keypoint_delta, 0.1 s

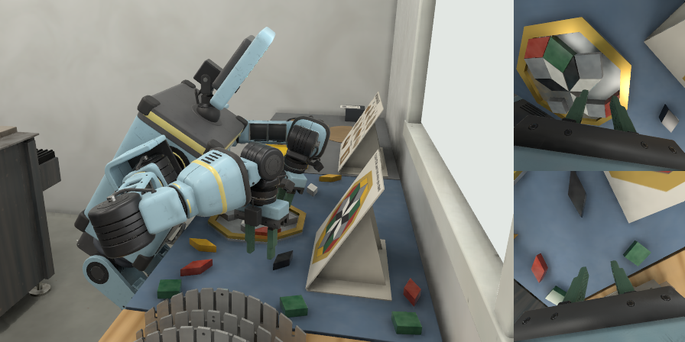R 13 507 942, 0 100 0, 85 0 -52, 41. L 74 535 1256, -25 96 8, 26 15 -95, 40. Base. Camera 1464, 0 32 95, 100 -1 0

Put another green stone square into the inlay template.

R500500500 L525497515487497498473492492
